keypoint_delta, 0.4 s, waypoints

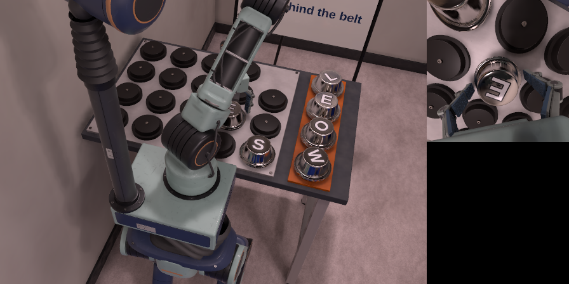R 82 1107 1035, 0 100 0, -93 0 -37, 126. Base. Camera 1127, 2 77 64, 100 -3 0

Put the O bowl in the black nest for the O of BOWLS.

R500489500500501500500501500 B500500500
